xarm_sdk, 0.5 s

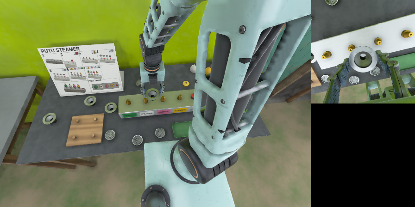R 356 116 992, 0 1 -100, 3 -100 -1, 70. Base. Head -4 60. Camera -14 130 1530, 50 -4 -87, -8 -100 0
arm.set_servo_cartesian([356.1, 116.4, 991.5, -179.4, 0.1, 1.9])
arm.set_gripper_position(433)
base.move(0.0, 0.0, 0.0)
head.move(-4.4, 60.2)

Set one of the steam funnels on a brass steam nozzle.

arm.set_servo_cartesian([375.3, 56.9, 979.6, -180.0, 0.0, 1.8])
arm.set_gripper_position(412)
